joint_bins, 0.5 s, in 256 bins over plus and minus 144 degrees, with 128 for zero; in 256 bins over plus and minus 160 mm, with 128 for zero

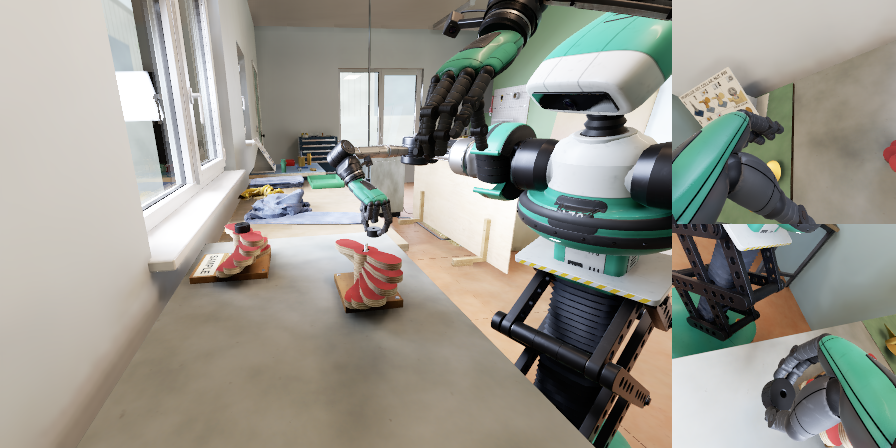R joints 87 98 -72 110 130 -94 -92, 347 -379 89, 0 0 -100, -27 96 0, 31, tips 15 22 124, 24 67 125, 6 69 125, -10 40 59, -21 40 53. L joints 132 20 -80 88 -98 97 -113, 523 -10 333, 0 0 -100, -100 0 0, 96, tips 15 12 123, 21 -106 124, 4 -106 125, -13 -107 122, -28 -104 102. Torso joints 170. Base. Camera 897 276 362, -52 -80 -29, -84 55 -2

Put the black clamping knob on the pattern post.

136 103 129 117 126 112 124 42 128 129 128 128 127 128 128 127 127 128 129 127 127 130 126 128 128 128 128 128 128 128 255 128 128 128 128 128 128 128 128 128 128 128 128 128 128 128 127 128 128 128
